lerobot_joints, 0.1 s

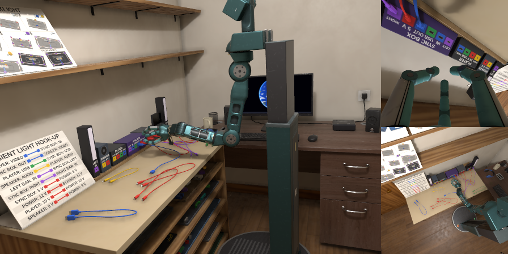R joints -17 4 104 -58 -49 -39, 624 93 953, 94 29 -18, -28 96 7, 26, tips 0 -21 153, 19 11 153, -18 11 152. Torso joints 655. Base. Camera -419 1508 1426, 45 -86 -25, -89 -45 -9
{"j1.pos": -17.1, "j2.pos": 4.4, "j3.pos": 103.7, "j4.pos": -57.6, "j5.pos": -49.5, "j6.pos": -39.0, "grip.pos": 18, "thumb_x.pos": 0.0, "thumb_y.pos": -21.3, "thumb_z.pos": 152.6, "index_x.pos": 18.9, "index_y.pos": 10.9, "index_z.pos": 153.0, "middle_x.pos": -18.3, "middle_y.pos": 10.6, "middle_z.pos": 152.4, "t1.pos": 655.1, "forward.pos": 0.0, "left.pos": 0.0, "turn_left.pos": 0.0}

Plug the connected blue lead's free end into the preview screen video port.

{"j1.pos": -17.8, "j2.pos": 3.0, "j3.pos": 106.5, "j4.pos": -47.5, "j5.pos": -53.2, "j6.pos": -28.2, "grip.pos": 18, "thumb_x.pos": 0.0, "thumb_y.pos": -21.8, "thumb_z.pos": 152.6, "index_x.pos": 19.1, "index_y.pos": 11.1, "index_z.pos": 152.9, "middle_x.pos": -18.8, "middle_y.pos": 11.0, "middle_z.pos": 152.9, "t1.pos": 655.1, "forward.pos": 0.1, "left.pos": 0.0, "turn_left.pos": 0.0}
